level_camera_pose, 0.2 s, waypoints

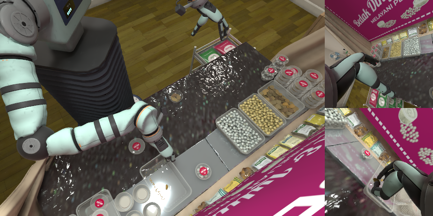R 12 694 184, 3 100 0, 59 -2 -81, 3, tips 15 27 90, 15 48 91, 6 37 56. L 153 457 529, 0 100 0, -98 0 19, 81, tips 13 10 103, 18 -89 104, 3 -89 105. Camera 775, 0 88 48, 100 0 0
R503673296503600500559498419003t500500500i500500500m500500500 L538614382500600500402500519081t500500500i500500500m500500500

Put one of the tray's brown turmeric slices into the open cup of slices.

R508673321502600501575499434000t500503499i501497499m500500501
